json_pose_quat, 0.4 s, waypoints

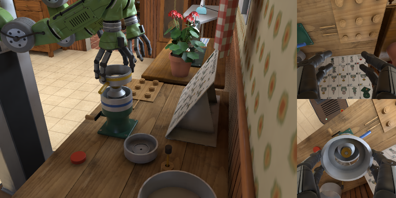R 473 54 239, 0 0 -100, 36 93 0, 109, tips 19 -63 148, 18 62 148, -18 62 148, -18 -61 148. L 438 342 206, 34 0 -94, 0 100 0, 69, tips 19 43 146, 18 -43 146, -18 -43 146, -18 42 146. Base. Camera 924 -623 574, -37 79 -48, 90 43 1
{"right": {"position": [0.473, 0.054, 0.239], "rotation": [0.001, -0.185, -0.983, 0.000], "gripper": 0.109, "thumb": [0.019, -0.063, 0.148], "index": [0.018, 0.062, 0.148], "middle": [-0.018, 0.062, 0.148], "ring": [-0.018, -0.061, 0.148]}, "left": {"position": [0.438, 0.342, 0.206], "rotation": [0.172, 0.002, 0.985, 0.000], "gripper": 0.069, "thumb": [0.019, 0.043, 0.146], "index": [0.018, -0.043, 0.146], "middle": [-0.018, -0.043, 0.146], "ring": [-0.018, 0.042, 0.146]}, "base": [0.000, 0.000, 0.000]}

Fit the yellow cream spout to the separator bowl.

{"right": {"position": [0.473, 0.053, 0.211], "rotation": [0.003, -0.185, -0.983, 0.000], "gripper": 0.094, "thumb": [0.018, -0.047, 0.150], "index": [0.018, 0.037, 0.150], "middle": [-0.018, 0.037, 0.150], "ring": [-0.018, -0.037, 0.150]}, "left": {"gripper": 0.070, "ring": [-0.018, 0.043, 0.146]}}
